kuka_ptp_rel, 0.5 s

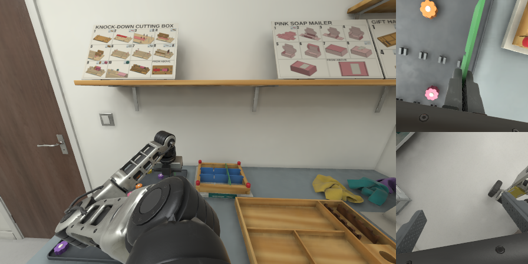R joints 145 53 -122 120 -51 116 -169, 272 -289 326, -32 -34 -88, -73 68 0, 110. L joints -57 27 91 117 -117 109 34, 23 594 140, 3 17 -98, 98 -21 0, 3. Torso joints 465. Base. Head 80 18. Camera 56 92 523, 17 94 -31, 98 -17 0

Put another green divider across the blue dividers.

L: PTP_REL {A1 3.82, A2 17.50, A3 -9.24, A4 -12.31, A5 -1.63, A6 -2.80, A7 6.98}
L: GRIP(0.2)
